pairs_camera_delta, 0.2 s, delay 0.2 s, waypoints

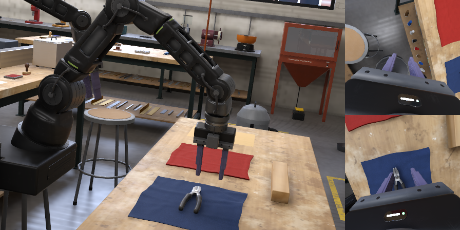R 108 167 1392, -8 91 40, 97 16 -18, 55. L -280 -71 1695, 12 94 31, 73 13 -67, 41. Camera 530, 11 -97 -22

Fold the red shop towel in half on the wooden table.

R: position x=+21 y=-4 z=+26 rotation rx=+4.9 ry=+0.8 rz=-1.0 grip=-30 | L: position x=+40 y=+26 z=-10 rotation rx=+1.1 ry=+8.7 rz=-1.3 grip=-15
